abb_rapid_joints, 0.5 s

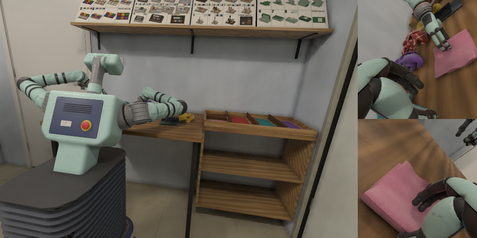R joints 98 60 -55 107 128 -74 -4, 535 -41 823, 0 7 -100, 0 100 7, 44, tips 12 11 104, 18 68 105, 4 67 105. L joints 103 99 -55 119 138 -63 3, 525 199 924, 9 -14 -99, -49 85 -17, 35, tips 13 -15 104, 18 -63 105, 3 -63 106. Torso joints 54. Base. Camera -641 -545 1158, 95 13 -27, 15 -99 6
T_ROB_R: MoveAbsJ [97.8,60.5,-55.4,106.9,128.2,-74.0,-3.8], vmax, fine, tool0;
T_ROB_R: g_MoveTo 43.7;
T_ROB_R: Set_thumb [12.1,11.2,104.3];
T_ROB_R: Set_index [18.1,67.5,105.1];
T_ROB_R: Set_middle [3.6,67.5,104.9];
T_ROB_L: MoveAbsJ [102.8,99.2,-55.4,119.2,138.5,-63.2,3.5], vmax, fine, tool0;
T_ROB_L: g_MoveTo 35.1;
T_ROB_L: Set_thumb [12.5,-15.5,104.3];
T_ROB_L: Set_index [17.9,-63.3,105.5];
T_ROB_L: Set_middle [3.3,-62.9,105.5];
Set_torso [54.0];
Set_base [0.0,0.0,0.0];

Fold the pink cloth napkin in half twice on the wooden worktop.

T_ROB_R: MoveAbsJ [96.6,60.2,-55.6,107.2,126.8,-73.1,-4.2], vmax, fine, tool0;
T_ROB_R: g_MoveTo 43.9;
T_ROB_R: Set_thumb [12.3,11.8,104.3];
T_ROB_R: Set_index [18.1,66.9,105.1];
T_ROB_R: Set_middle [3.6,67.2,104.9];
T_ROB_L: g_MoveTo 35.4;
T_ROB_L: Set_thumb [12.7,-15.2,104.3];
T_ROB_L: Set_index [17.9,-63.3,105.4];
T_ROB_L: Set_middle [3.3,-63.7,105.5];
Set_base [0.0,0.2,0.0];
